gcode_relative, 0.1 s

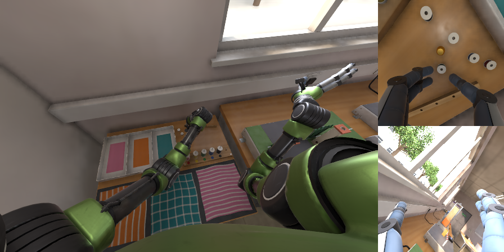R 463 -636 487, 49 -79 36, -68 -10 72, 126, tips 0 -75 146, 12 74 147, -12 74 147. L 561 -120 44, -2 -2 -100, 71 70 -3, 29, tips 0 23 145, 12 -22 147, -12 -22 147. Base. Head -10 55. Camera 105 -15 791, 56 -10 -82, -17 -98 0

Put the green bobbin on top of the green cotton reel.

T2 G91 G1 X1.0 Y0.4 Z-2.4 A0.0 B0.0 C0.0 S27.3
